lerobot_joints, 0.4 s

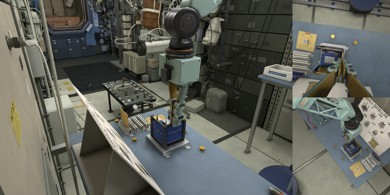R joints 15 47 89 0 45 165, 865 -229 953, 0 0 -100, 0 100 0, 1. Torso joints 152. Camera 1262 250 1327, -45 -79 -42, -87 50 -1
{"j1.pos": 15.4, "j2.pos": 46.6, "j3.pos": 88.8, "j4.pos": 0.1, "j5.pos": 44.6, "j6.pos": 164.7, "grip.pos": 1, "t1.pos": 152.3}

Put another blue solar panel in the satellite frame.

{"j1.pos": 15.4, "j2.pos": 46.9, "j3.pos": 89.0, "j4.pos": 0.1, "j5.pos": 44.0, "j6.pos": 164.6, "grip.pos": 0, "t1.pos": 152.3}
